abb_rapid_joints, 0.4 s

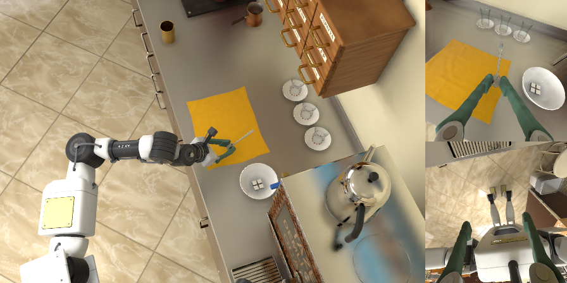R joints 169 -3 -116 62 64 116 -57, 474 35 283, -36 1 -93, 0 -100 0, 124. L joints 143 72 -86 101 -69 -24 -54, 731 573 103, 73 18 -65, 24 -97 0, 18. Torso joints 252. Camera 473 -31 1591, 13 39 -91, 95 -31 0
T_ROB_R: MoveAbsJ [169.3,-3.4,-116.3,61.8,64.2,115.9,-57.0], vmax, fine, tool0;
T_ROB_R: g_MoveTo 124.0;
T_ROB_L: MoveAbsJ [142.7,72.0,-86.2,100.9,-68.5,-24.5,-54.0], vmax, fine, tool0;
T_ROB_L: g_MoveTo 17.6;
Set_torso [251.6];

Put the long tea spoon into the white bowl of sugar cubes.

T_ROB_R: MoveAbsJ [170.4,-3.1,-114.7,61.4,61.4,116.6,-58.5], vmax, fine, tool0;
T_ROB_L: MoveAbsJ [146.3,58.9,-91.6,103.0,-70.6,-32.2,-38.4], vmax, fine, tool0;
T_ROB_L: g_MoveTo 0.0;
Set_torso [239.7];
